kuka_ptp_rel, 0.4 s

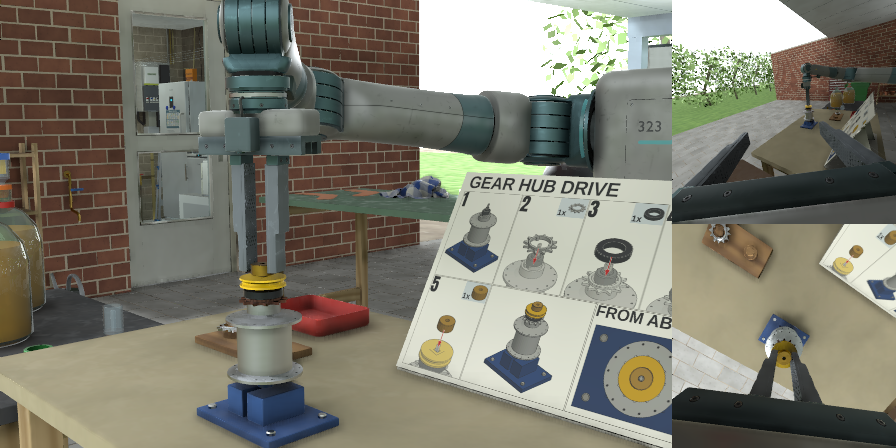R joints 97 40 -82 70 -89 103 -157, 719 -352 186, 0 0 -100, -12 99 0, 25. L joints 43 42 8 87 -67 87 -42, 652 356 301, 35 -93 -10, -93 -35 4, 128. Torso joints 607. Base. Camera 1398 176 333, -84 -53 -12, -53 85 -1

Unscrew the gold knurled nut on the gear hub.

R: PTP_REL {A1 -0.02, A2 -0.17, A3 0.05, A4 -0.21, A5 -0.06, A6 0.01, A7 -2.29}
R: GRIP(40.6)
L: PTP_REL {A1 0.00, A2 0.00, A3 0.00, A4 -0.05, A5 0.01, A6 0.01, A7 -0.04}
